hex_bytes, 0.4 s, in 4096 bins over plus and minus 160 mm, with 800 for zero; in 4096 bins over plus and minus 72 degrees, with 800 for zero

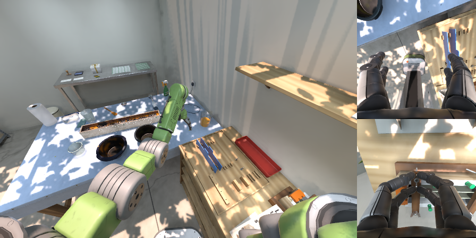R 665 691 -69, -1 100 -1, -45 0 89, 2, tips 19 -9 145, 18 9 145, -18 7 145, -18 -9 145. L 1 559 520, 0 100 0, 100 0 6, 126, tips 18 74 147, 18 -74 147, -18 -74 147, -18 74 147. Base. Camera 850, 0 68 73, 100 0 0

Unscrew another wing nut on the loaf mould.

800800800804802657FFF8008237FB8007CF7F08007D07E88008267E5800800800800800800000800800800800800800800800800800800800800800800
